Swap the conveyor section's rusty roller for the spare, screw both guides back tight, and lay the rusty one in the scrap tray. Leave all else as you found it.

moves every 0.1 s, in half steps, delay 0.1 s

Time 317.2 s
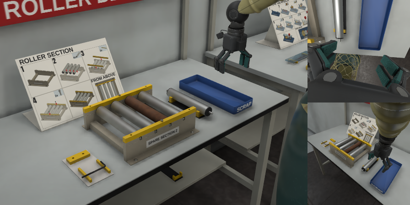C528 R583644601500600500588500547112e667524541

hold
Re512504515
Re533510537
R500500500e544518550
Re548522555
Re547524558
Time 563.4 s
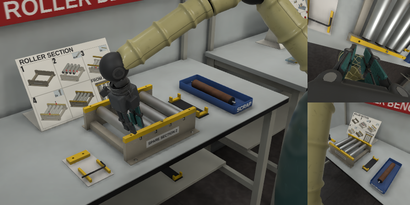C528 R485655510518596523559470575024e577549534

R444496436515400496500e468530490
R442498439516400500500e477524498
R443498441516400504500e487510491
R450506445514410507500e494504491
R459520455510428508500e494506500
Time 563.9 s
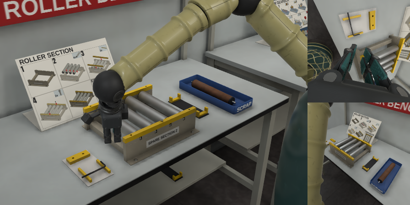C528 R469654493489590542475457587024e570556529

R468542473506450507500e489514505
R478560489503470505500e483522505
R487574499501486502500e478526502
R491578506e475528498
R493572512e475528498
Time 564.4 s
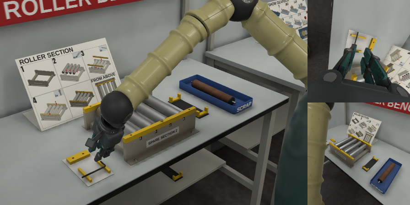C528 R462664487469587539445450567024e565561528

R493558512e476532511
R492540510e480534524
R494524508e484530527
R497512505e491520519
Re496508509
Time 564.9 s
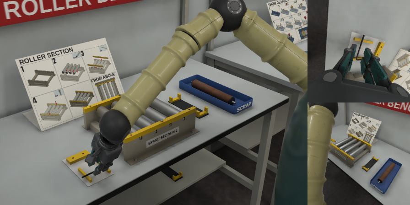C528 R459680490468587538444451567024e559569532

R500500500
hold
hold
R500500500500500500491
R499506502
R495514505
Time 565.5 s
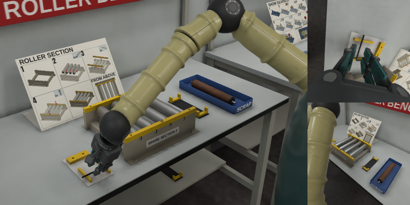C528 R459680490468587538445451567024e559570533

R490520509501498502500
R487524512
R489526511
R490524509
R494516508e492516508
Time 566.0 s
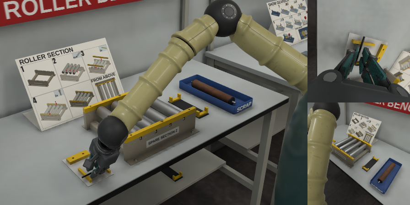C528 R456687492467587538444450566015e557573533

R497510505e496510509
hold
R499504502
hold
hold
R499504502500500500486
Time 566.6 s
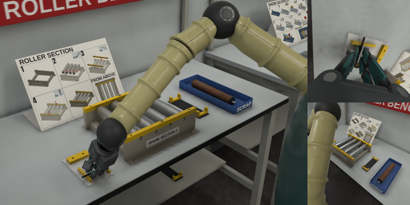C528 R455688493468587538444450566015e555575534

hold
hold
hold
R502496499
R502490499
R500476500
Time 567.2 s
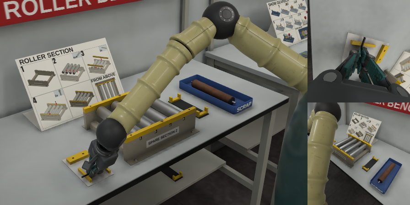C528 R455688494468587538444450566004e555575534

R500460500
R500456500
R500464500e510488508
R499478498
hold
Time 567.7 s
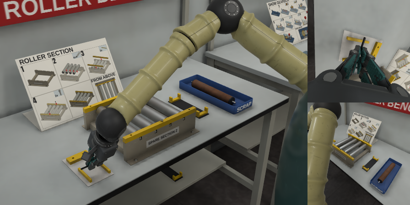C528 R455679494467587538444450566004e558571535

hold
hold
hold
R505480505
R510458508
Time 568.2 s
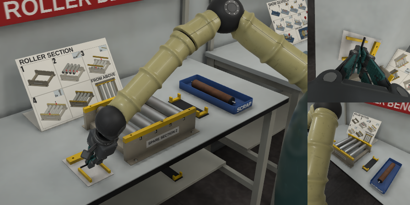C528 R455678493468587538444450566004e559571535

R516434512e530466521
R521420517499498498500e537464529
R527418522495498495500e542464541
R531426525489498490500e541474553
R538442527481496482500e537494575
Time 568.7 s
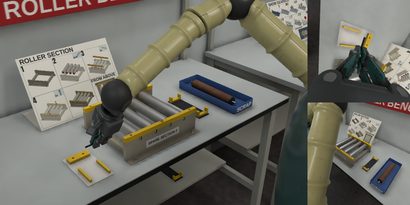C528 R461659498468588535443453567004e567562541

R544460532472494474500e530516596
R550476538466494468500e525538607
R553486542463492462500e519554611
R553492542461490461500e513566604
R551492542460490459500e510568592
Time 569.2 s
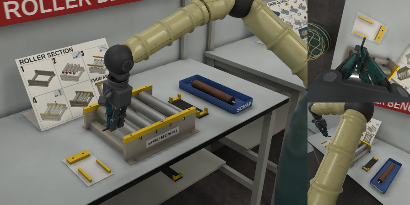C528 R474651507492599508431489571004e576567566

R551494542460490459500e505572579
R549496543462492458500e502574568
R549498543463492456500e497576557
R547498543463490456500
R547500543463490456500
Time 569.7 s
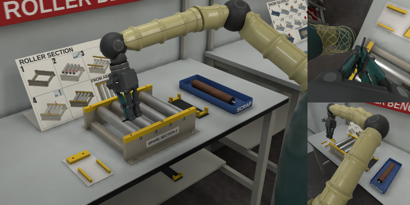C528 R487649518529592474430539560004e578585587

R545502544465490454500
R545504544467490453500e487576530
R542506542467490455500e489576528
R539514537471490460500e492570523
R533522531477492467500e493562519
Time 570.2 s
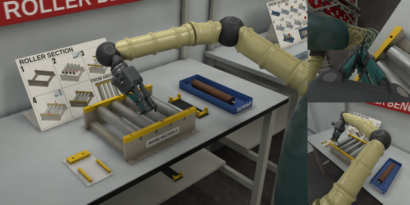C528 R499649530563562453450578536004e577603596

R519530516486494479500
R506536507
R502528499
R501516498
hold
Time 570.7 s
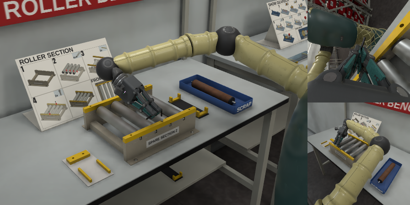C528 R503656533571550451459587528004e575614599

hold
hold
R500502500
R500504500
R499508498
R501510498
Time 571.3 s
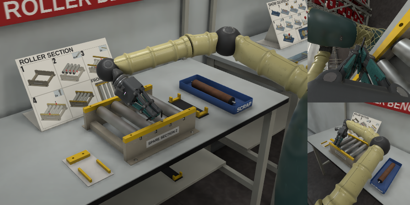C528 R503657533571550451459587528004e575614599

R501508498
R501504498
hold
hold
hold
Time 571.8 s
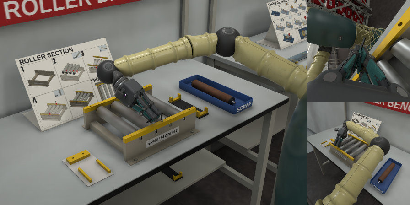C528 R503659533571550451459587528004e575615599

R500502500
R502506499
R502508499
R500508500
hold
R500504500
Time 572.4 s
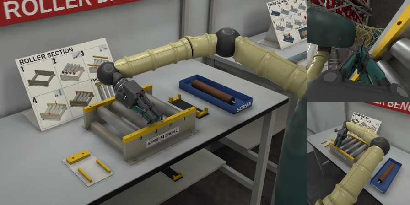C528 R503660533571550451459587528004e575615599

R500504500500504500500
R499504502500510500500
R497502505498512501500
R499502502498512501500
R499504502
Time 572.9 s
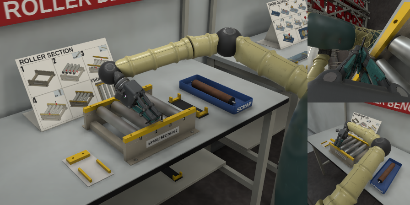C528 R503660533568549446461587530004e576615601

R500504500
hold
R500502500501500502500
R500502500501502502500
R499502502501508502500
R497502505500516500500e520508520
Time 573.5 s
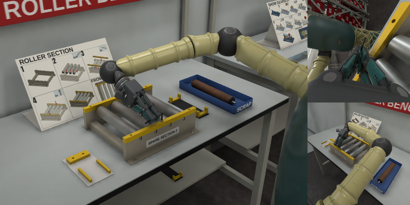C528 R503660533567549444462587532004e578615602

R496502507500526500500
R495502512500532500500
R495502512500536500500
R495504514500540500500
R496502516502540499500
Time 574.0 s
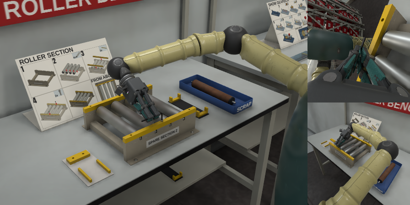C528 R501660536552549430470587539005e586615608

R496502516502540499500
R498502515502538499500
R498502517502538499500e561496535
R498502517501540498500
R501502518501540498500
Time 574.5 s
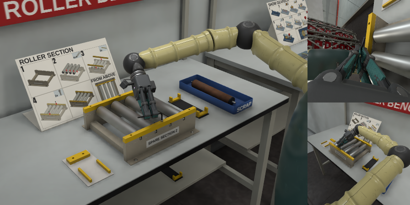C528 R500660539525549417484587547005e600614618

R501502520501538498500
R503502520501538498500
R504502522501540496500
R506502521501540496500
R508500523501538496500e567484519
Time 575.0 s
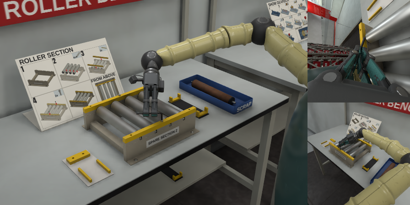C528 R500660542498549413498587549005e617611625

R510500522501538496500e564484516
R511500524500538494500e563478512
R513500524500538494500
R514500521500530494500
R513500519498522494500
